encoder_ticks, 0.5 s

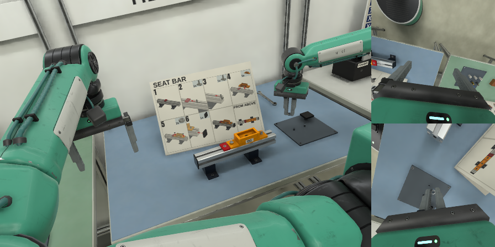R joints 103 31 -107 94 -80 79 -66, 613 -127 960, 0 0 -100, 80 60 0, 12. L joints 10 111 7 105 115 -101 17, 419 534 1179, 0 0 -100, 0 100 0, 110. Torso joints 604. Base. Camera -79 482 1520, 81 -23 -54, -36 -92 -15
3215,2399,835,3122,1140,2948,1302,12,2163,3312,2130,3247,3359,904,2244,110,604,0,0,2048

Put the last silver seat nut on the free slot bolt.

3210,2321,900,3121,1145,2998,724,0,2163,3312,2130,3248,3359,904,2245,110,604,0,0,2048
